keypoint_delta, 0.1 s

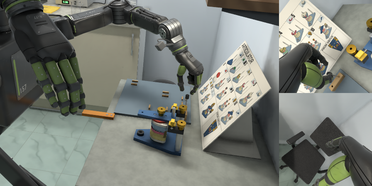R -128 266 458, 0 100 0, 73 0 -68, 96, tips 15 -12 123, 21 106 124, 4 106 125, -13 107 122, -28 104 102. L 208 501 925, 0 100 0, -85 0 53, 12, tips 15 -28 124, 15 -66 125, 6 -43 74, -10 -40 66, -22 -39 59. Base. Camera 645, 3 49 87, 100 -7 0

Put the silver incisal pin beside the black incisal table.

R500500500500500500500499500 L507508514495500500504500498t500500500i500500500m500500500r500500500l500500500 B500500500
